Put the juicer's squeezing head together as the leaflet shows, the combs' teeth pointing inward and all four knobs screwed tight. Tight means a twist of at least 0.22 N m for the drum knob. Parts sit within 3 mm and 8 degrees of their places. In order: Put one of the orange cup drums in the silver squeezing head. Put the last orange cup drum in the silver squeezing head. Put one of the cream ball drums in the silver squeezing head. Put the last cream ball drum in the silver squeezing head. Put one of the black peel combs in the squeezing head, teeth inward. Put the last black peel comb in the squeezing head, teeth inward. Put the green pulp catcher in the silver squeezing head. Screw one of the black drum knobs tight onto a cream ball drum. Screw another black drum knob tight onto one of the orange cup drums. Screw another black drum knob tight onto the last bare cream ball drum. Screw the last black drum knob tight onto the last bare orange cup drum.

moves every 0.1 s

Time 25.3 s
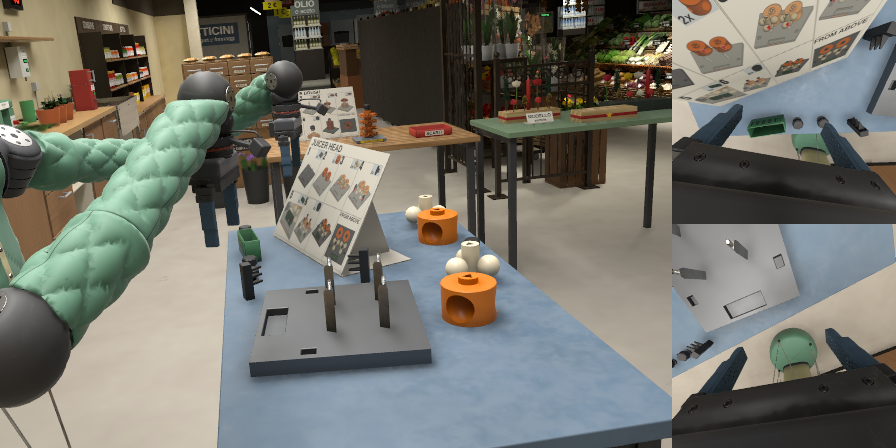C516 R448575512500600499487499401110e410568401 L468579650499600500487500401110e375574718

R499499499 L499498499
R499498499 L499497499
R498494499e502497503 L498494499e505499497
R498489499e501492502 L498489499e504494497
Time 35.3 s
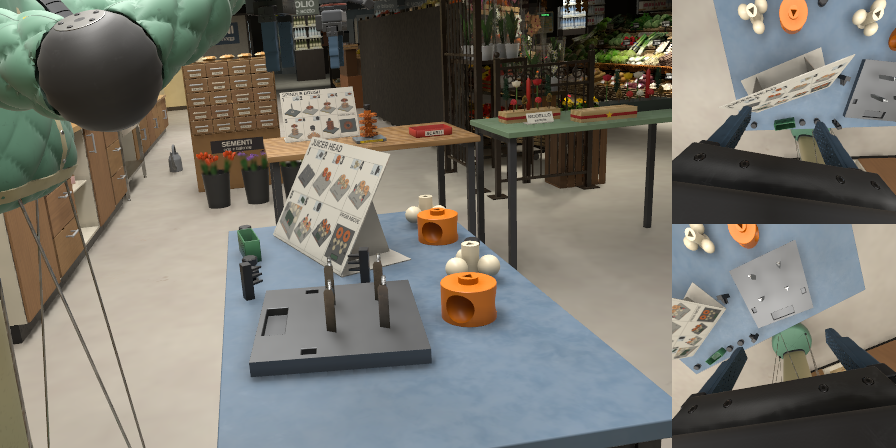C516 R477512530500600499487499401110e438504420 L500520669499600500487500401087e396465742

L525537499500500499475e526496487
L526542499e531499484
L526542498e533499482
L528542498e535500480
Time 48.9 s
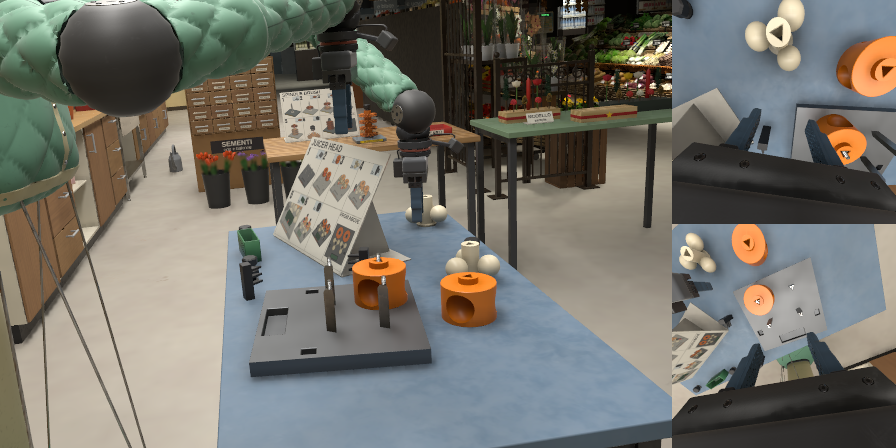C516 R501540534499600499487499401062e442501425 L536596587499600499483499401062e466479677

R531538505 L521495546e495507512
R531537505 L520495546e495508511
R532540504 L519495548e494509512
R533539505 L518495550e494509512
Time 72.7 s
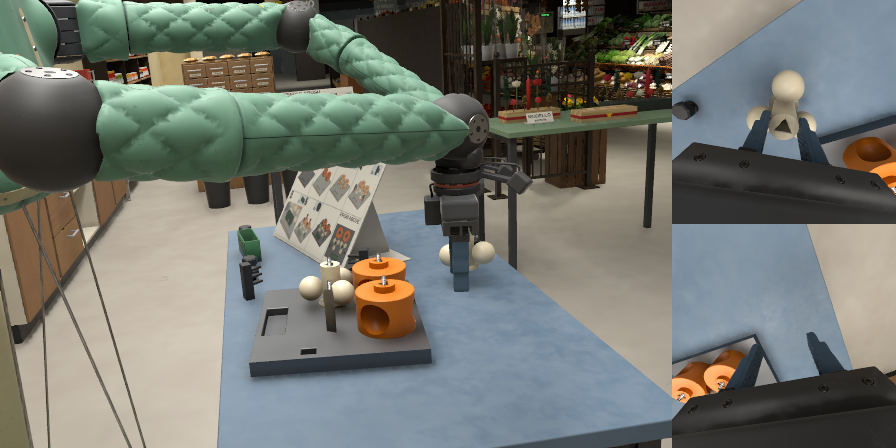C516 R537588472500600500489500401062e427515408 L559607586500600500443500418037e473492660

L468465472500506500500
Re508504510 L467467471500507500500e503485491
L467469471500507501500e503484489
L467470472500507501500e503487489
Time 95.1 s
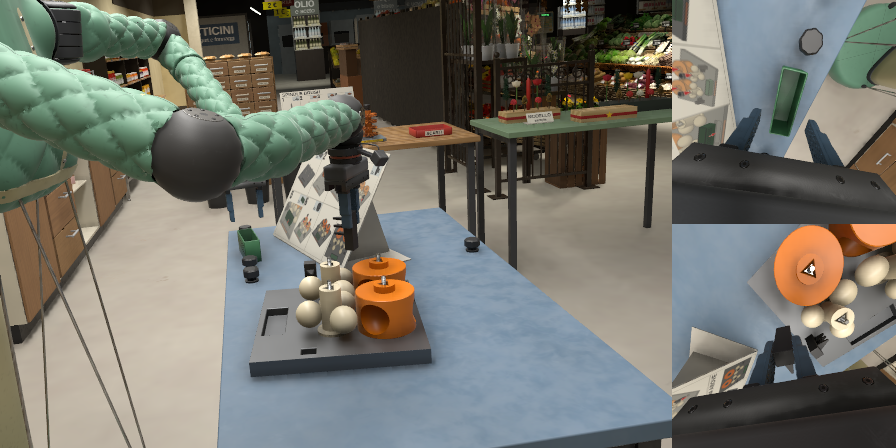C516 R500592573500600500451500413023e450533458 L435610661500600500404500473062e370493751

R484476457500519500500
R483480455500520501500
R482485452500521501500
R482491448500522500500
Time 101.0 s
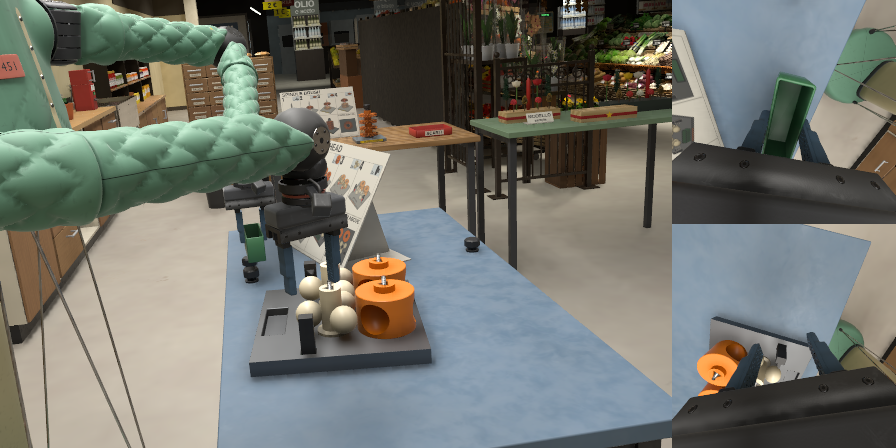C516 R485588480500600500416500446062e398523387 L445611615499600501402499481039e424503727

R501496494500497500500 L511499447499504499500e551510453
L510498447499503499500
L509497448500503500500
L509497449500504500500
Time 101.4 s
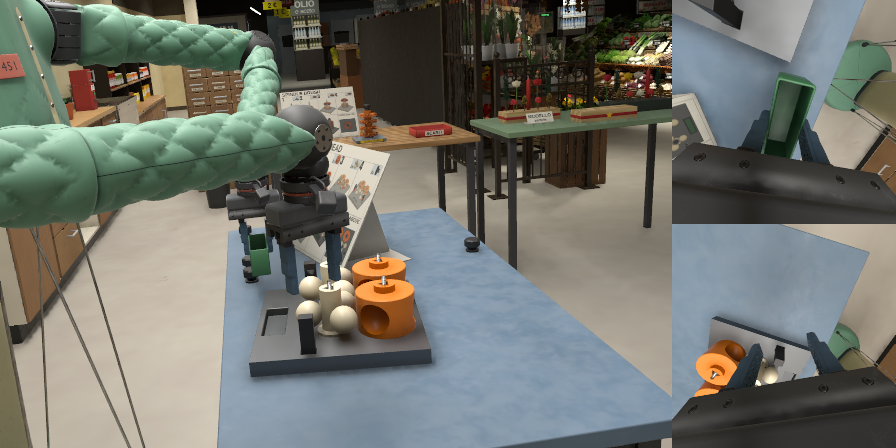C516 R485588478500600500417500444062e398522387 L450611591500600500401500487039e444508708

L510496447500504500500e538508448
L511495446499503499500e535505447
L511496447499503500500
L512498448500504500500
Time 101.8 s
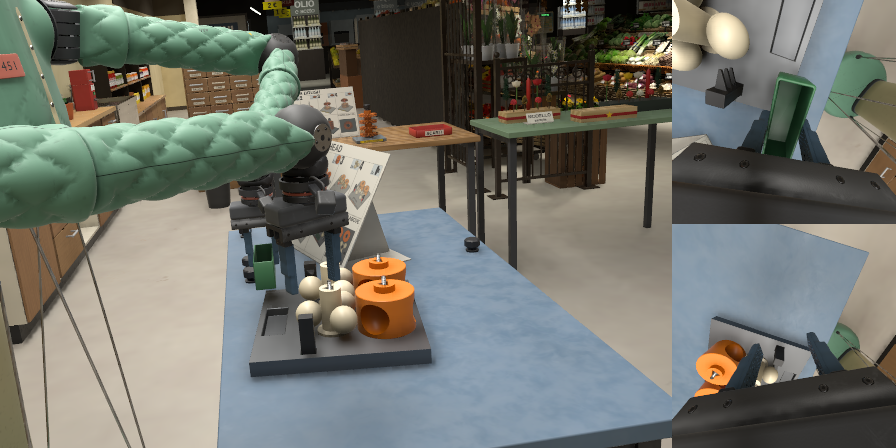C516 R485588478500600500417500444062e397522387 L456610568499600500400499492039e459510686

L511499449500504500500
L509499450499503499500e521506448
L508500454499503499500
L506502463
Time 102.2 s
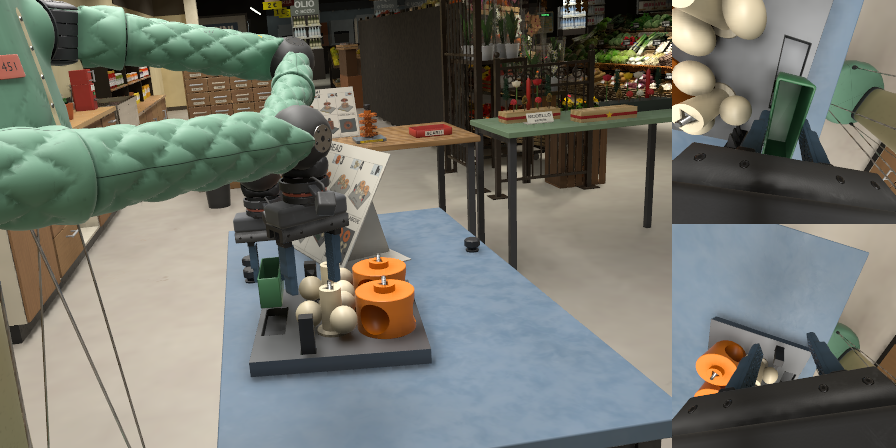C516 R485588478500600500417500444062e397522386 L461611546500600501400500497039e469513664

L504503473500502500500
L502502483
L500502491
L499504497
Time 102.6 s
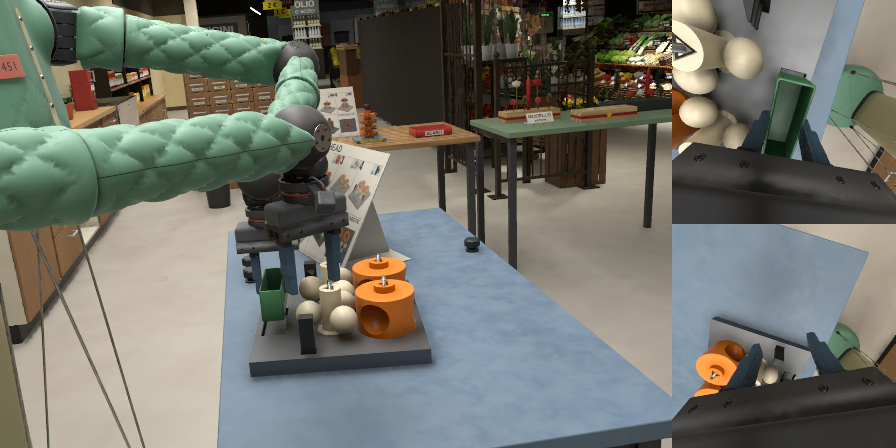C516 R485588478500600500417500444062e398522387 L463612537499600501400499499039e471516655

L499505501
L499504501
L499502501
hold
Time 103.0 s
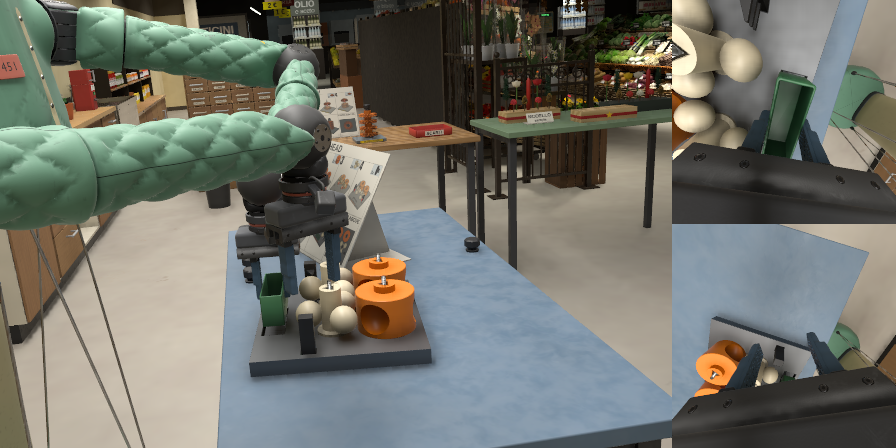C516 R485588478500600500417500444062e398522387 L463615536500600501400500499039e471517655

hold
hold
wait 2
R499499503 L499498503
R499499504
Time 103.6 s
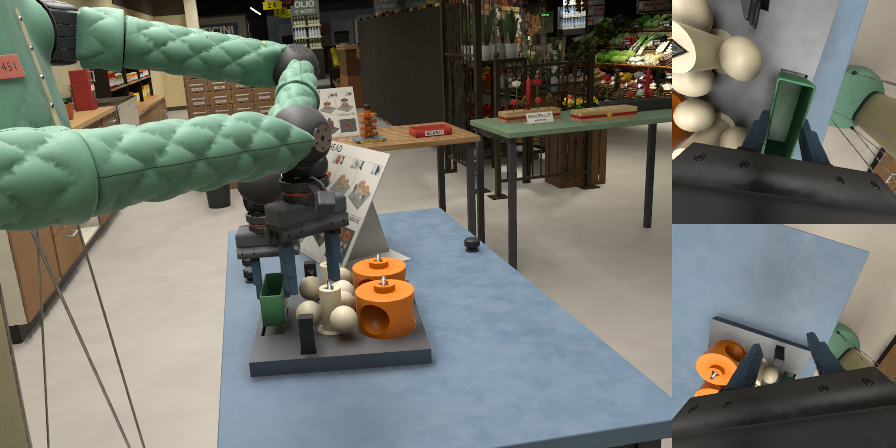C516 R485588478500600500417500444062e398522387 L463615537500600501400500499039e471517655

hold
L499499502
hold
hold
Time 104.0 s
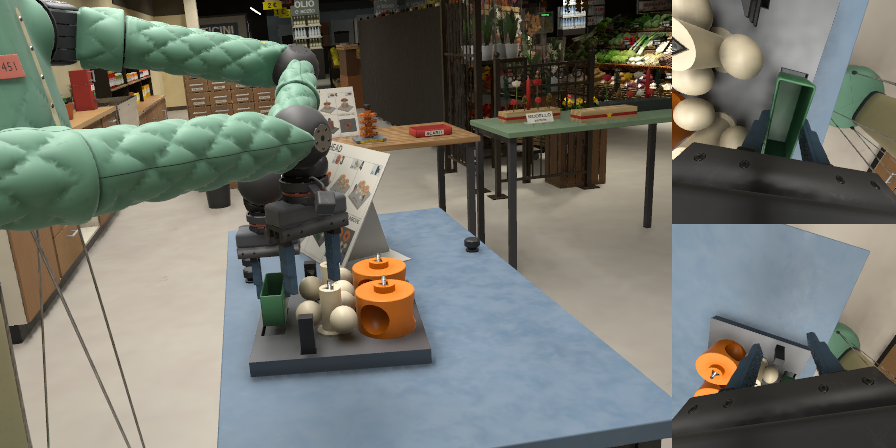C516 R485588478500600500417500444062e398522387 L463615537500600501400500499039e471517656

L497503500
L496507500499501500500
L497507500
L499505501
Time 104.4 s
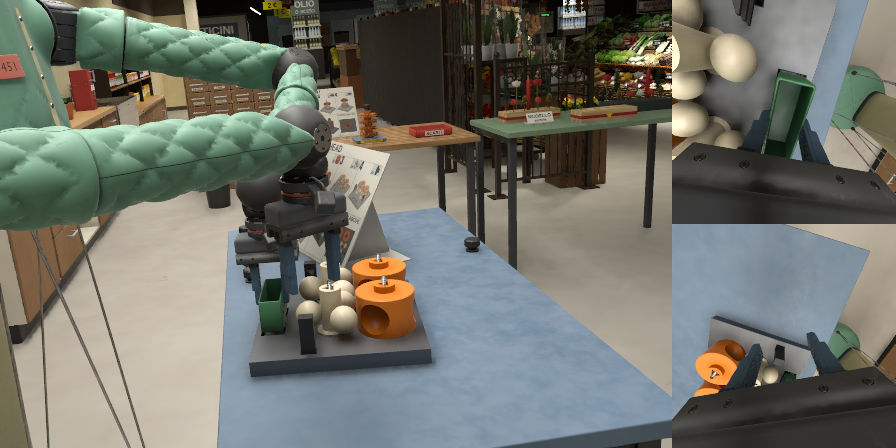C516 R485588478500600500417500444062e398522387 L462618536499600500400499500039e471519655

L499504501e501501495
L499505502
L499506502
L499508502
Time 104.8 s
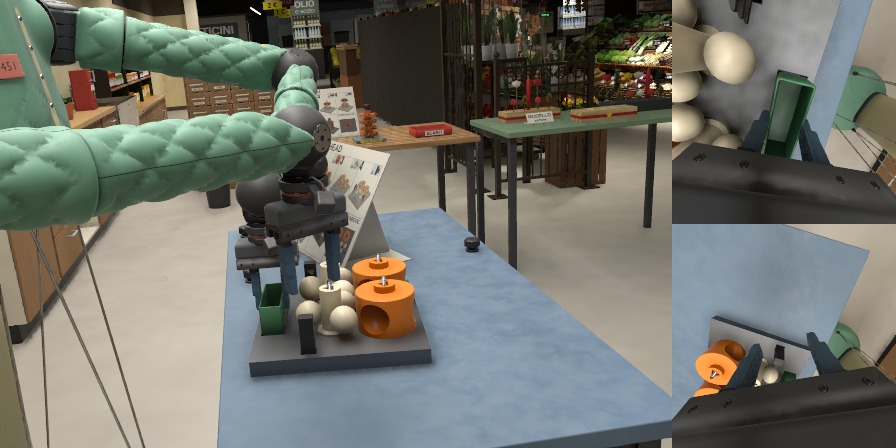C516 R485588478500600500417500444062e398522387 L462620536500600500400500500039e471519655

R499498502 L499507502
L499505502
L498504502
L498503502
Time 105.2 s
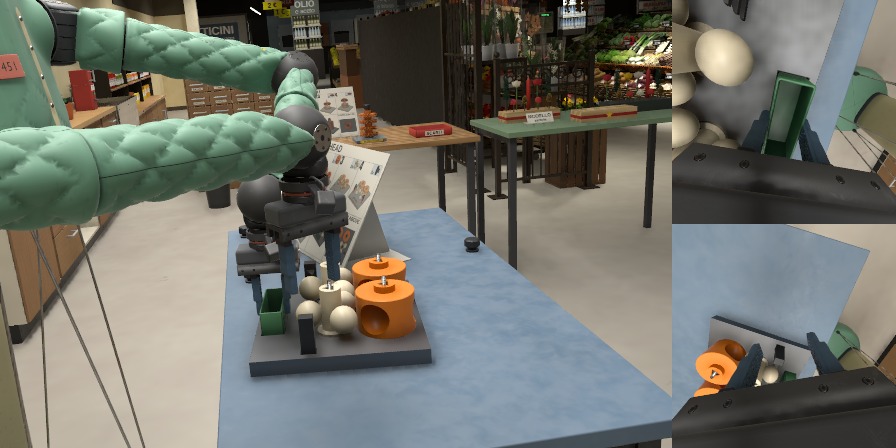C516 R485588479500600500417500444062e398522387 L462623536500600500400500500039e470521654

hold
hold
hold
L498502503500500500523
hold
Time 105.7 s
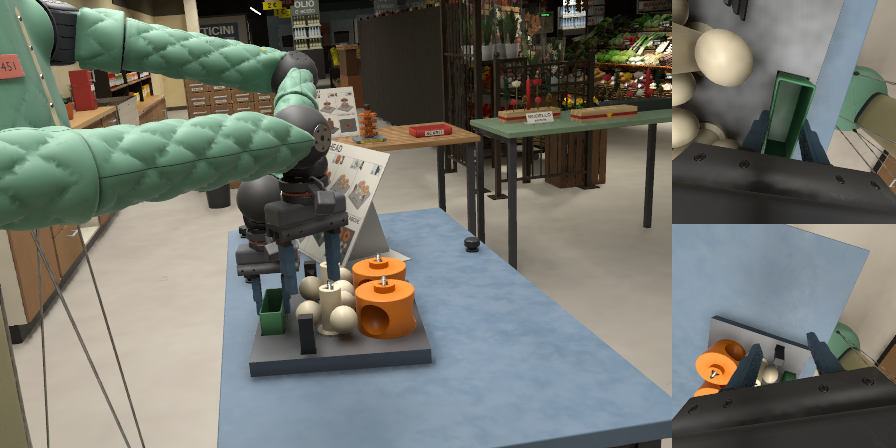C516 R485588479500600500417500444062e398522387 L462623536500600500400500500042e470521654

hold
L499500501
hold
hold
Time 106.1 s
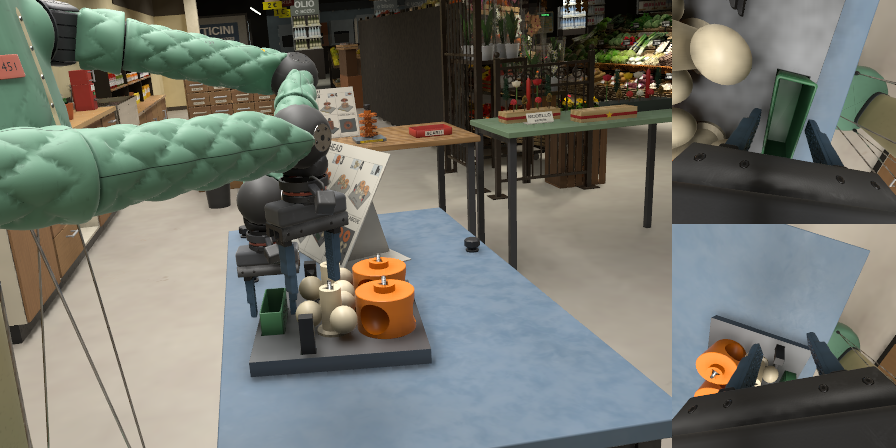C516 R485588479500600500417500444062e398522387 L462624537500600500400500500062e470522654

L499491501
L498478501
L497468508500498500500
L494465522500494500500e498481522
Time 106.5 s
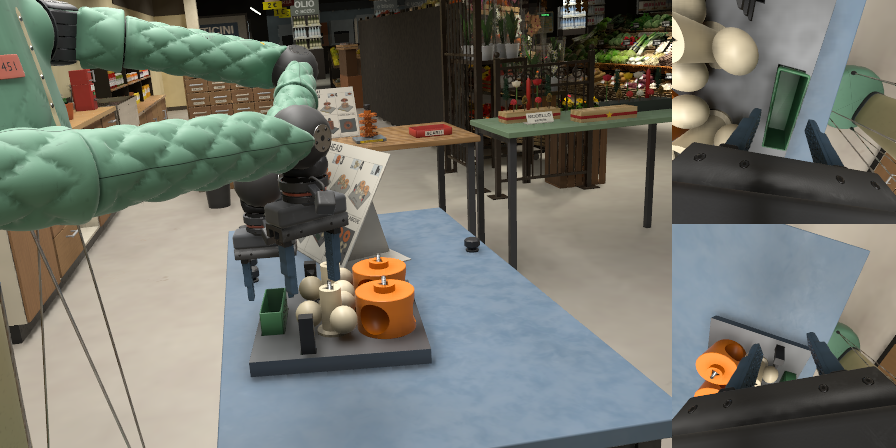C516 R485588478500600500417500444062e398522387 L461614539500600500400500497062e470518657

R497500508499498500500 L492470536500490500500e493482535
R493502521499495500500 L490483548500487500500e486490545
R490504534500492500500 L489495553500486500500
R487506543500489500500 L489500553501486500500
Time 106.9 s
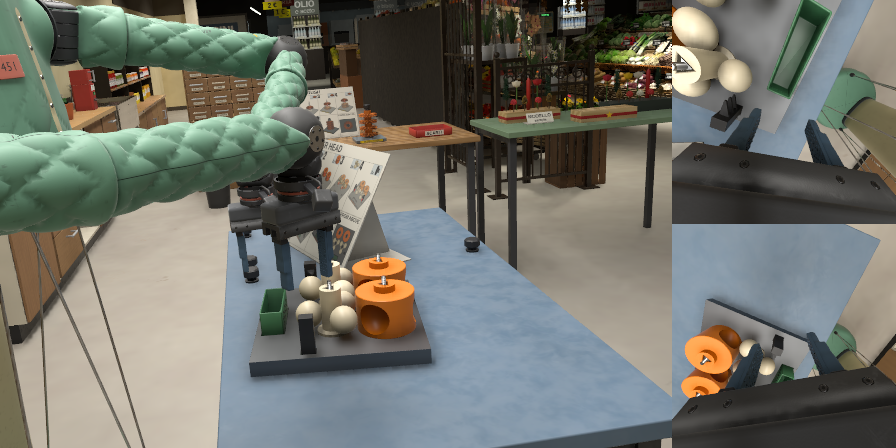C516 R482590489500600500423500436062e402524390 L456608560500600500403500478062e464512677

R485507548500488500500 L489502552501486501500
R485509548500488500500 L488503552500485501500e472499548
R484509550500488500500 L487504554500485500500e468498549
R484508549500488500500 L488503552500486500500e466497547
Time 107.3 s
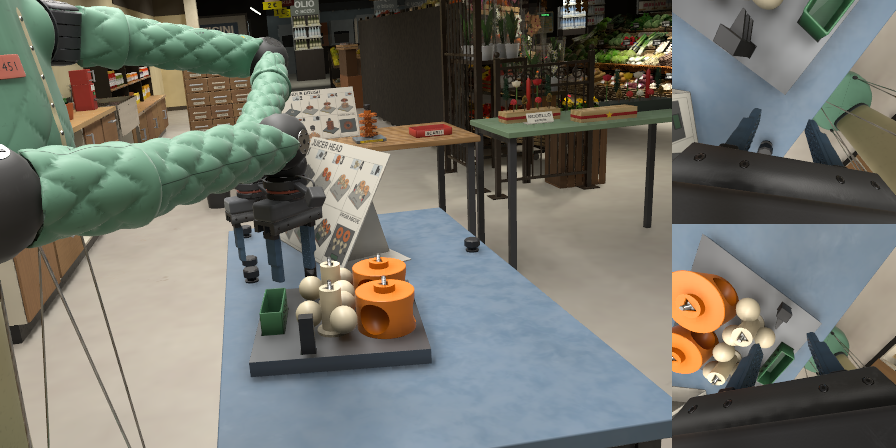C516 R475594511500600500436500423062e411530399 L451609583500600500410500456062e450512699

R484508549500488500500 L489503552500486500500e464496545
R484508549500488500500 L490503552501485500500e463494543
R484509550500487500500 L491503554501485500500e459492543
R484510548500488500500 L491502551500486500500
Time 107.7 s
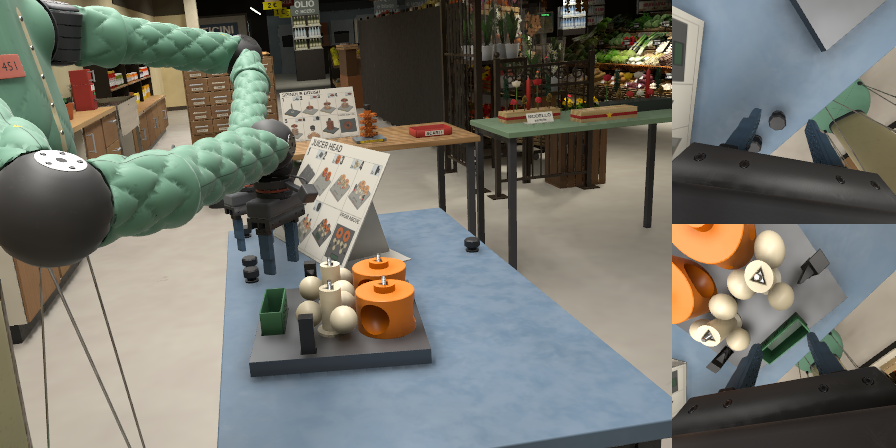C516 R468598533500600499452499412062e422536413 L447611607500600500422500438062e431509720

R483511548500488500500 L490503551500485500500
R482511548500487500500 L489502553501485500500
R484509547501488500500 L489501551501486500500
R485509548501488500500 L489501549500486500500
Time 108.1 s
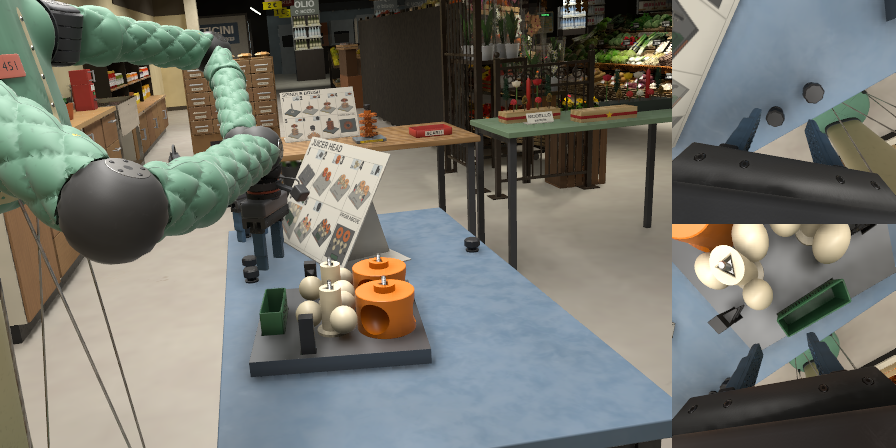C516 R461603552500600499467499406062e432542429 L443612627500600500436500423062e408505737

R485508547500488500500 L489501549500486500500
R484507546500488500500 L489502551500485500500
R484507546501488500500 L489502553500485500500
R483508547501488500500 L489501554501485500500
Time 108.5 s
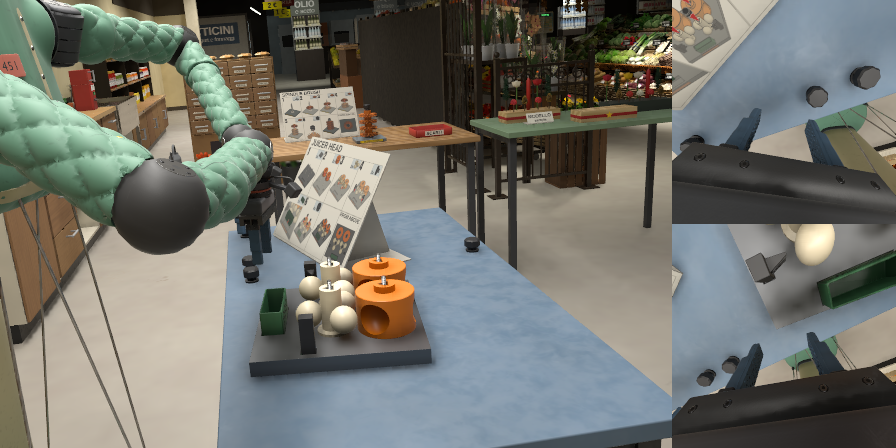C516 R454607573500600499485499401062e440546448 L438614650500600499455499411062e384498748

R483508548500488499500 L488501554501485500500
R484509547500488499500 L488502552500486500500
R484511548501487500500 L489502553500486500500
R485510547501487500500 L490502551500486500500
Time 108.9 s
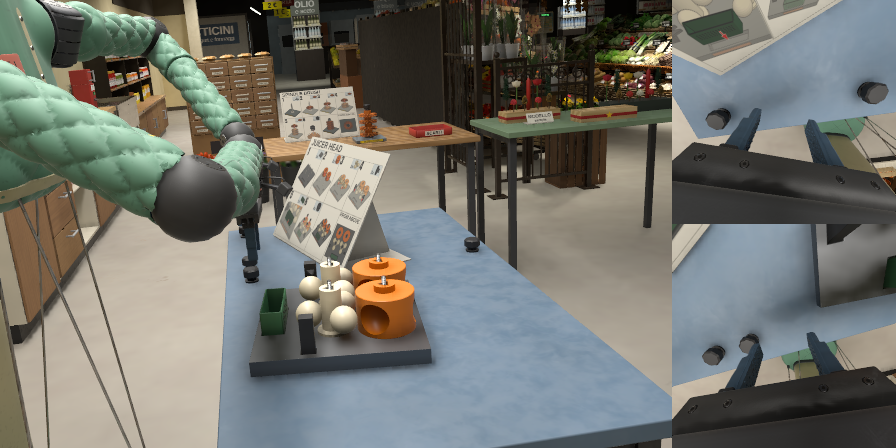C516 R446612597500600499507499400062e446549468 L432615677500600499478499402062e361490753

R486508543500489500500e506508547 L489502552501485500500e461491505
R488505536500491500500 L489501552501485500500
R491504527501493500500 L490501549500486500500
R494502517501496499500 L491501537500489500500
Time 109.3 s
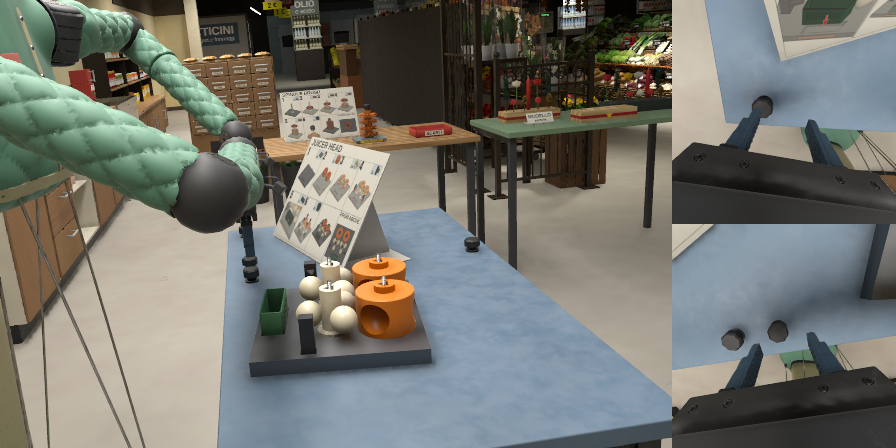C516 R442615612500600499519499402062e447551485 L427617699500600499499499400062e344485754

R496500509500498500500 L494500526501492500500
R498499503500499500500 L495499517501495500500
L497498510500497500500
L498498503500498500500
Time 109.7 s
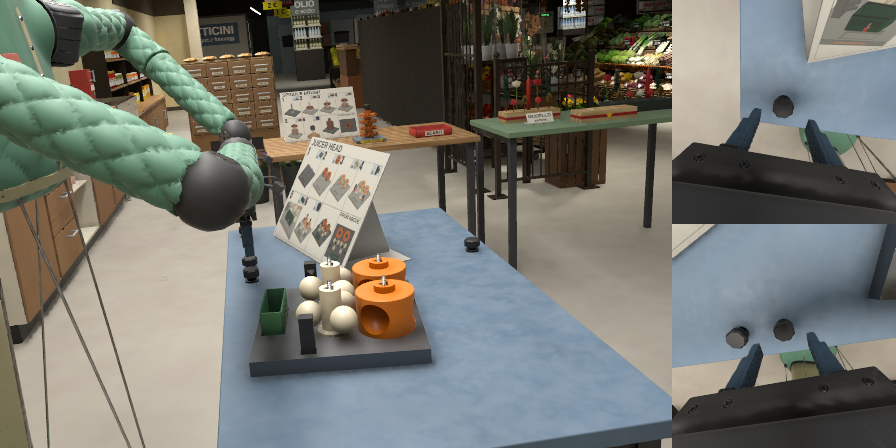C516 R441616614500600499520499402062e448552488 L426617706499600499507499400062e338483754

R498498500
L499499500
hold
R499499499
hold
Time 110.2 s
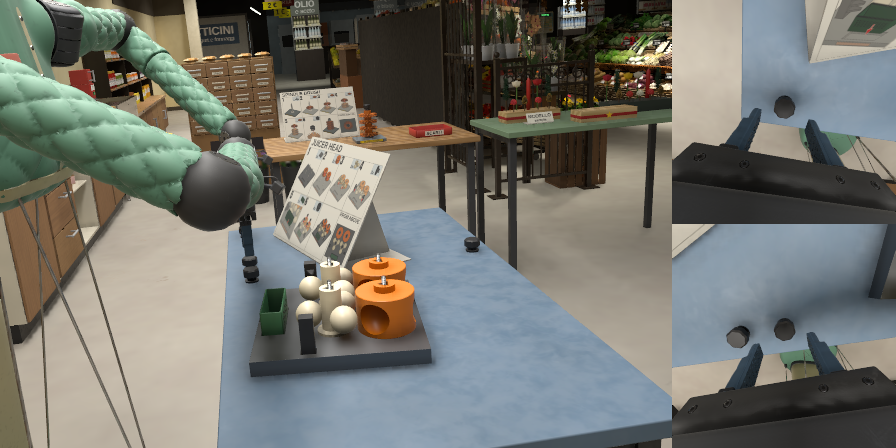C516 R441616614500600499520499402062e448552488 L426617706499600499507499400062e338483754

hold
hold
R499499497 L498498497
R499499496 L498498496
hold
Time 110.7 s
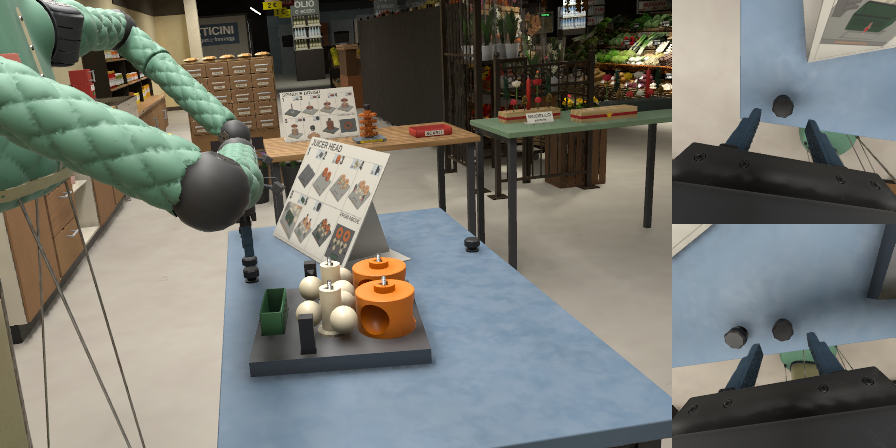C516 R441616613500600499520499402062e448552487 L426617706499600499507499400062e338483754

L499498499
hold
hold
R499505500500499500500
R499513500
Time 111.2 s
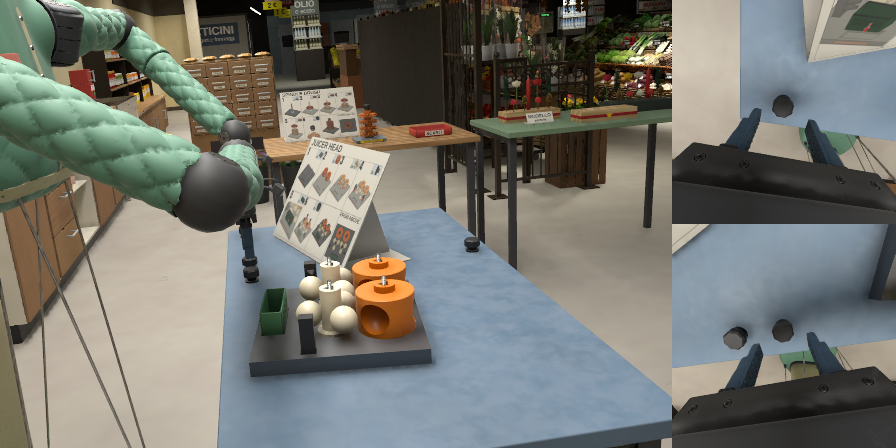C516 R441617613500600499521499402062e447552487 L426617706499600499507499400062e338483754

R499521500
R499524500
R499521500e493513505
R500517499
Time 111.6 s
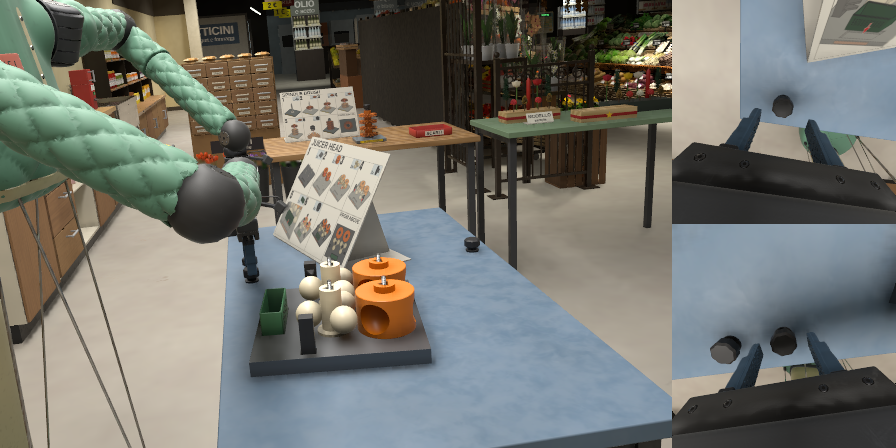C516 R441628613500600499521499402062e445556488 L426617706499600499507499400062e338483754

R499512499
R499507499 L499498499
R499503499
hold
